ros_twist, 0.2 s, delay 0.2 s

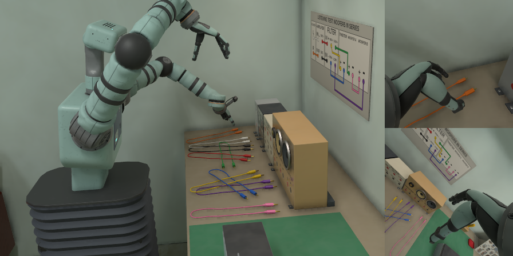R 442 -85 1321, 0 0 -100, 100 0 0, 81, tips 13 -10 103, 18 89 104, 3 90 105. L 548 586 873, 47 15 -87, 30 -95 0, 42, tips 13 0 102, 13 -74 99, 5 -37 63. Base. Camera 377 -1438 1562, -1 94 -33, 100 -2 -9

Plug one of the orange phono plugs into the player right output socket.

right_twist: {linear: {x: 0.000, y: 0.000, z: 0.000}, angular: {x: 0.00, y: 0.00, z: 0.00}}
right_gripper: {position: 0.081}
right_thumb: {thumb_x: 0.000, thumb_y: 0.000, thumb_z: 0.000}
right_index: {index_x: 0.000, index_y: 0.000, index_z: 0.000}
right_middle: {middle_x: 0.000, middle_y: 0.000, middle_z: 0.000}
left_twist: {linear: {x: 0.000, y: -0.001, z: -0.060}, angular: {x: 0.00, y: 0.00, z: 0.00}}
left_gripper: {position: 0.019}
left_thumb: {thumb_x: 0.002, thumb_y: -0.037, thumb_z: -0.002}
left_index: {index_x: 0.005, index_y: 0.029, index_z: 0.000}
left_middle: {middle_x: 0.000, middle_y: 0.000, middle_z: 0.000}
cmd_vel: {linear: {x: 0.000, y: 0.000}, angular: {z: 0.00}}
